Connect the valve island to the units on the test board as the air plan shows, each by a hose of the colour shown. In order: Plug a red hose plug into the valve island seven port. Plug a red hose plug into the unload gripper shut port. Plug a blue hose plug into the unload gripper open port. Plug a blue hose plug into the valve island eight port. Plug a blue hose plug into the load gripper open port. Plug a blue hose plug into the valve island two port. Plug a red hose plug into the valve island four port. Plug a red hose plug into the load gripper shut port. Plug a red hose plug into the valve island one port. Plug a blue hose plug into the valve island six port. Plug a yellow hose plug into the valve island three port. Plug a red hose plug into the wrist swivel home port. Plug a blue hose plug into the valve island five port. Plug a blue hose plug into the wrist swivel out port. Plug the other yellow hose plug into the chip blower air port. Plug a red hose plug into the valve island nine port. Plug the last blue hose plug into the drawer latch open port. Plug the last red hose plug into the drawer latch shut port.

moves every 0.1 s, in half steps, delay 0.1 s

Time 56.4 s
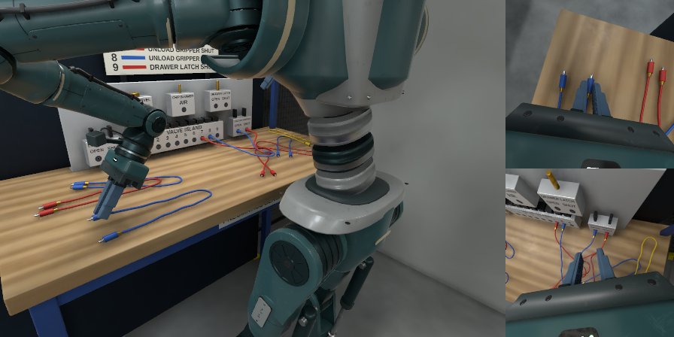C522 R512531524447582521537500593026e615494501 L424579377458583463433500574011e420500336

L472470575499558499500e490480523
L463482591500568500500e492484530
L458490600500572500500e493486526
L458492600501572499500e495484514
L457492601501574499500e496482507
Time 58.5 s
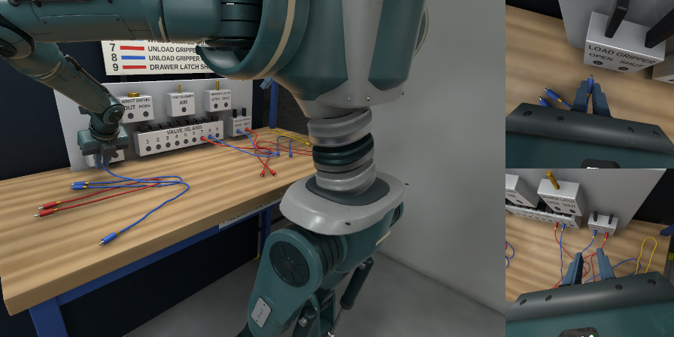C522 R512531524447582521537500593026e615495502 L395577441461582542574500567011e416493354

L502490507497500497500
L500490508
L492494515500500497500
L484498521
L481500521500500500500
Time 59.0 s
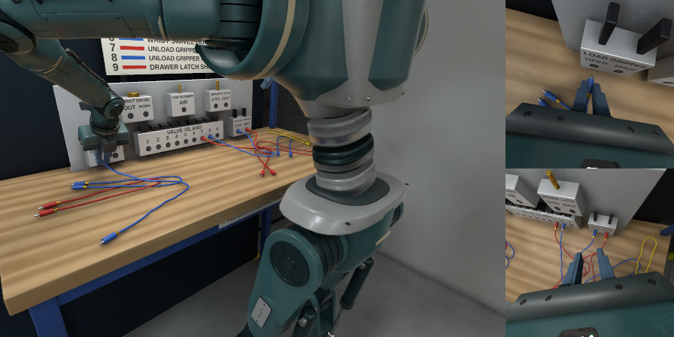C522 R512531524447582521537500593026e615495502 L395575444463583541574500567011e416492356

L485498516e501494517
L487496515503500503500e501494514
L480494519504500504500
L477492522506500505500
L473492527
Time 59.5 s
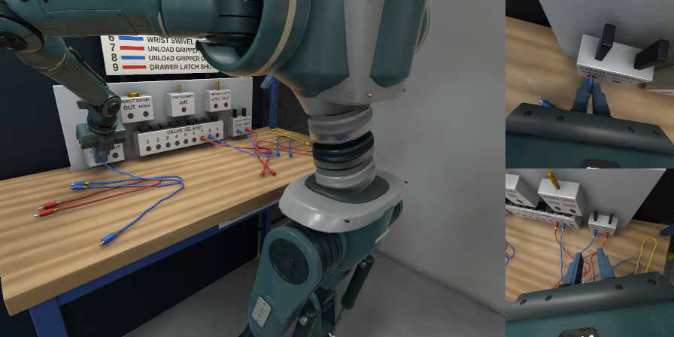C522 R512530524447582522537500593026e615494501 L392575447463584541574500567011e416491360

L477492525
L481490521
L489494509504500504500
L497496500501500501500
L500498500
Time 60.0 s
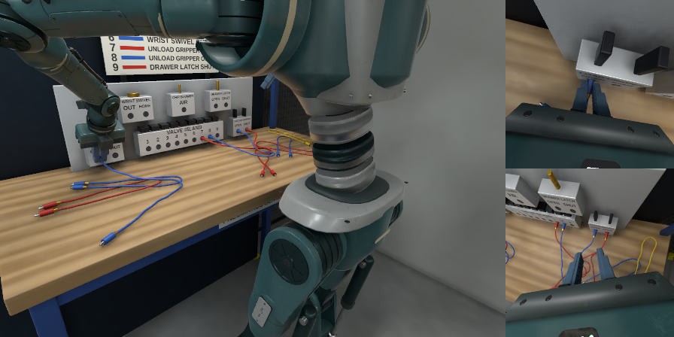C522 R512530524447582522537500593026e615494501 L391575448463584541574500567011e416491361

L500498500
hold
hold
L500498500500500500515
hold
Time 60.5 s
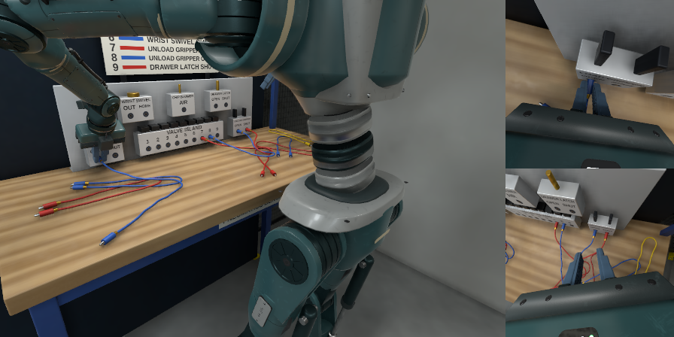C522 R512531524447582521537500593026e615494501 L391575448463584541574500567011e416491361

hold
hold
hold
hold
L501496499
L505488494500496500500
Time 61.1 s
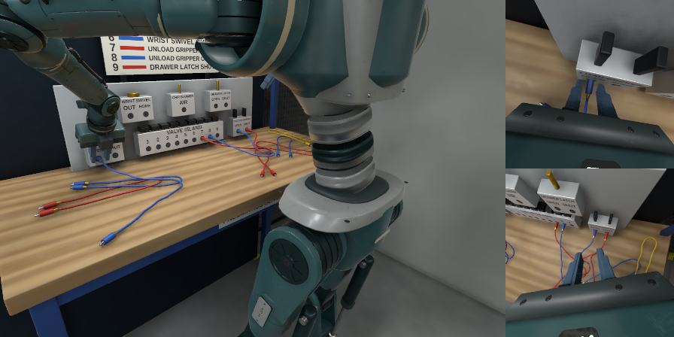C522 R512531524447582521537500593026e615494501 L391575448463584541574500567026e416491361

L511478485500492500500
L519468476499486499500
L531464460494474495500
Re500502500 L544470437490462488500e501478472
Re500504500 L554482417488452484500e501480466
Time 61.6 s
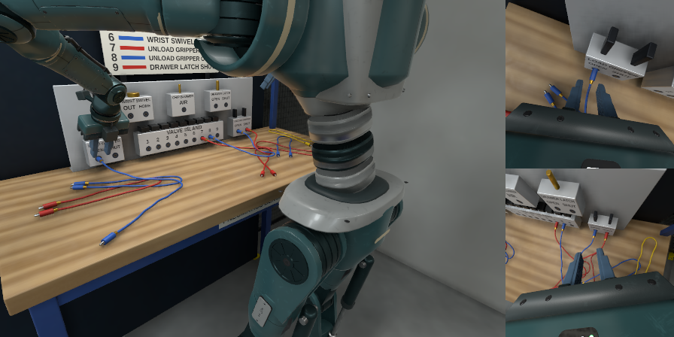C522 R512531524447582521537500593026e615494501 L397568441460586533563500578026e416488356

Re500504500 L565494402488442478500e502490462
L570504393490436478500e505498456
L573506390492432482500e506504454
L574508389495430487500e509510449
L572508388497428497500e509512446
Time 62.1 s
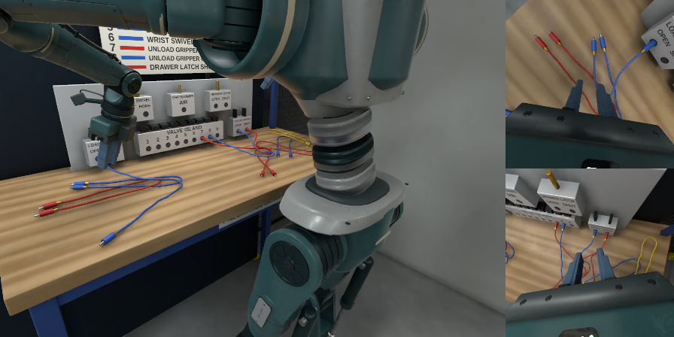C522 R512531524447582521537500593026e615495501 L414567413467594504511499599026e417486344

L567510385496428507500e511514456
L561508382492428517500
L554510384487430523500e508532483
L548514387484432526500
L538514408484444523500
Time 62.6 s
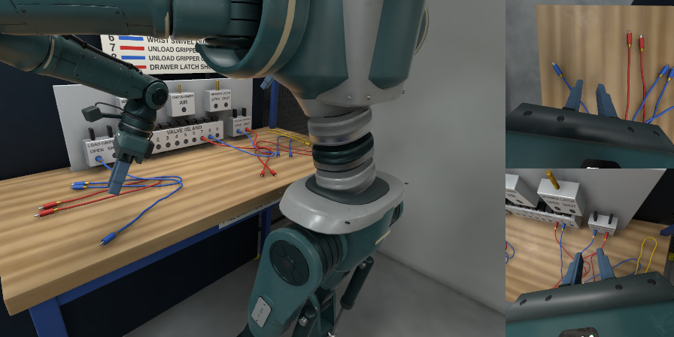C522 R512531524447582521537500593026e615495501 L429570386462590480454500589026e420491333

L523514442488464513500
L512516465490476508500
L510516474493480505500e507532493
L507514477494484503500e517550472
L501516482497486503500e517542475
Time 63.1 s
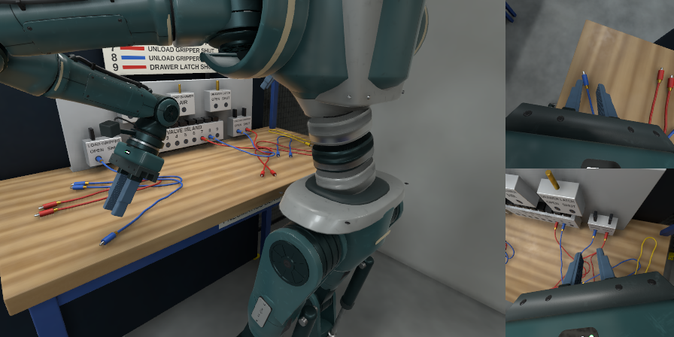C522 R512531524447582521537500593026e615495501 L435574370463583458426500567026e420498333

R500500500 L497514489497490503500e509524487
L497508497e504512496
hold
hold
hold
L500508500501500499504
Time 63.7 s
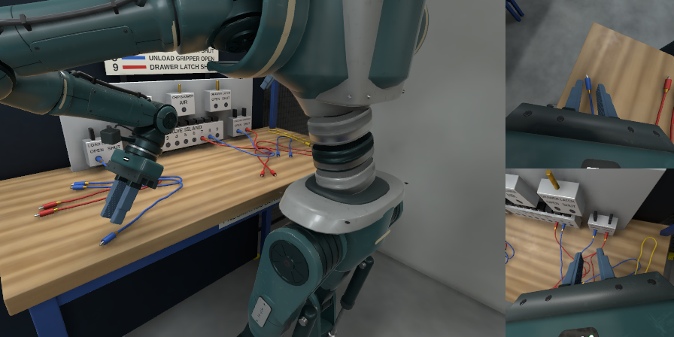C522 R512531524447582521537500593026e615495501 L435577367465582454421500561026e423504329

L499516499504498498500
L497524497506498497500
L500528497506500497500
L500528497503500497500
L497522497503500497500
